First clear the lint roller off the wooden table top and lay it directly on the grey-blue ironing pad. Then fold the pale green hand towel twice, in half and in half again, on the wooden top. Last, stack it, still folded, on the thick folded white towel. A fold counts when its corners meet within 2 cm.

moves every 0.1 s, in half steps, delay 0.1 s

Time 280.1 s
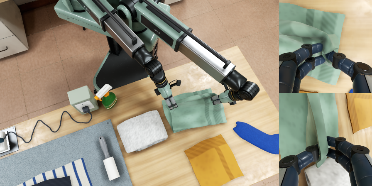C570 R538749325541578454514444418000t500491644i512506646m488506645e496701373 L595753333483597516593511534001t500508644i512488646m488493645e587695341

R508418422478504504500 L509434436479490485500
R509420419476504505500 L510434434478490483500
R509426419474506504500 L510438434478490483500
R509428419474506504500 L509442436478490483500
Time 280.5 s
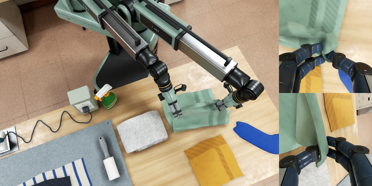C570 R540735311538574444514435425000t500491644i512506646m488506645e500692366 L597742321491600503592507538001t500509644i512488646m488493645e585684338

R506444429475504503500 L510452442481492484500
R506458438479504502500 L508462450484494487500
R504480445480502499500 L506476455487496490500
R504494449480502499500 L505488459490498491500
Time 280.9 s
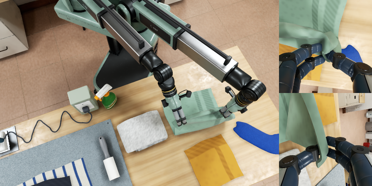C570 R542726299535566433514426434000t500491644i512506646m488506645e504687359 L598734311499600492591504542001t500509644i512487646m488493645e582677335

R504506455480502499500 L506496461492498490500
R502512463484502498500 L505502468493498492500
R499518486 L501510487499500496500
R495526509502500499500i500488494 L497520510503502501500
